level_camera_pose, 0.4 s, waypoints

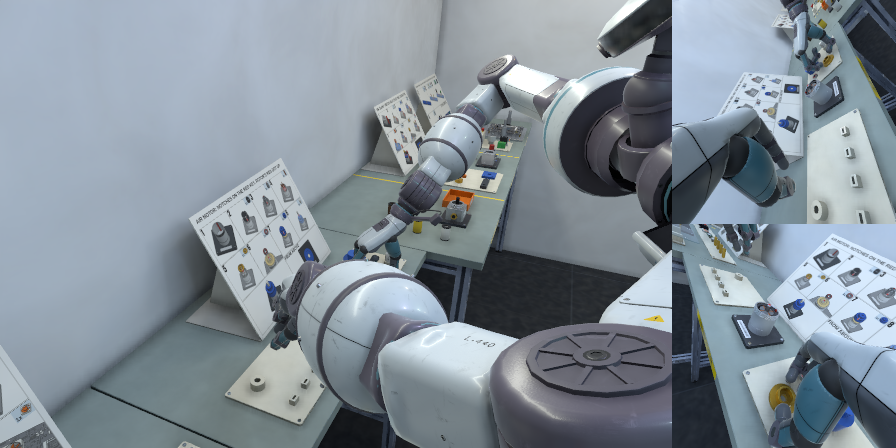R 110 667 1059, -2 100 -8, -96 -4 -27, 21, tips 24 29 133, 25 87 135, 8 54 93. L -91 568 715, -45 88 15, 3 18 -98, 4, tips 22 -40 153, 24 -76 155, 8 -54 93. Camera 684, 1 44 90, 100 -2 0
R527667515498600492404496473021t500500500i500500500m500500500 L477642429455588515503518402004t500500500i500500500m500500500

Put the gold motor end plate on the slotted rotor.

R528668515498600491404496473021t500499500m500500499 Li500501500
